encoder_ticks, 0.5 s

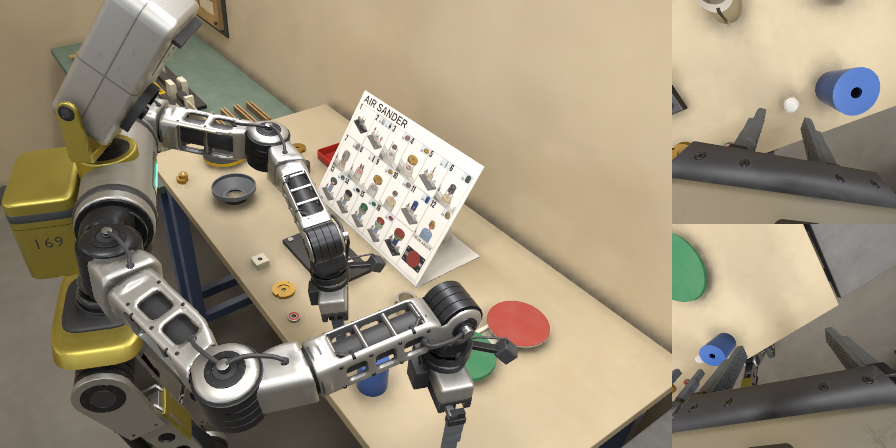R joints 85 63 -76 73 85 -98 9, 487 -452 161, 0 0 -100, 0 -100 0, 110. L joints 84 -18 -96 64 78 -80 71, 410 -182 70, 15 -5 -99, -24 -97 1, 50. Torso joints 437. Base. Camera 220 -947 934, 18 77 -62, 97 -22 0
3013,2765,1181,2879,3016,931,2156,110,2998,1841,959,2780,2931,1136,2851,50,437,0,0,2048

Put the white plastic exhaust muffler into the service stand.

3013,2764,1181,2878,3015,931,2156,110,3002,1818,947,2737,2925,1174,2714,50,437,0,0,2048
